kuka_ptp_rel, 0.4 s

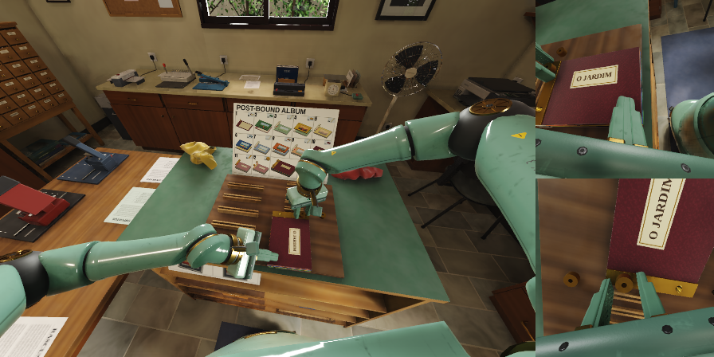R joints 99 30 -125 100 -109 68 -141, 443 -165 60, -1 0 -100, -18 98 0, 32. L joints 55 34 -92 116 -135 39 -50, 315 -48 56, 3 -77 -64, -84 33 -44, 0. Torso joints 408. Base. Head -7 46. Camera 123 -10 572, 69 -8 -72, -12 -99 0

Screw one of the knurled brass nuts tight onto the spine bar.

R: PTP_REL {A1 0.02, A2 0.03, A3 0.00, A4 -0.01, A5 0.01, A6 -0.03, A7 -0.29}
R: GRIP(13.7)
